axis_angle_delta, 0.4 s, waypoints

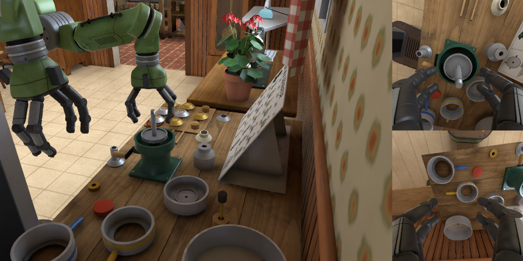R 486 -107 272, 18 1 -98, -6 100 0, 72, tips 18 -44 147, 18 44 147, -18 44 147, -18 -44 147. L 484 208 178, 1 1 -100, 92 39 2, 77, tips 19 48 147, 18 -45 147, -18 -45 147, -18 46 147. Base. Camera 936 -465 574, -37 79 -48, 90 43 1

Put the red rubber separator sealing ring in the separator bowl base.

right position: 0.0 0.0 0.0; rotation: -0.71 0.29 -0.64 0.1; gripper: 7.2; thumb: 0.0 0.0 0.0; index: 0.0 0.0 0.0; middle: 0.0 0.0 0.0; ring: 0.0 0.0 0.0
left position: 0.0 0.1 0.2; rotation: -0.15 0.99 0.01 0.5; gripper: 7.9; thumb: 0.0 0.0 0.0; index: 0.0 -0.1 0.0; middle: 0.0 -0.1 0.0; ring: 0.0 0.1 0.0
base: 0.0 0.0 0.0
